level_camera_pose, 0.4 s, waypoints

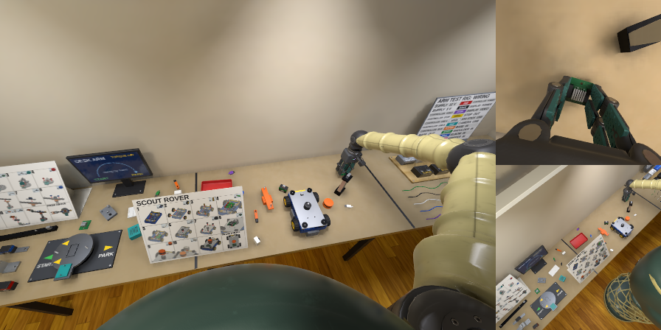R 550 856 745, 0 100 1, -99 0 -13, 37. Base. Camera 1673, 0 74 67, 100 0 0
R637714436500600501401500487037 B500500500

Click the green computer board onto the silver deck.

R635674434500600500409500458027
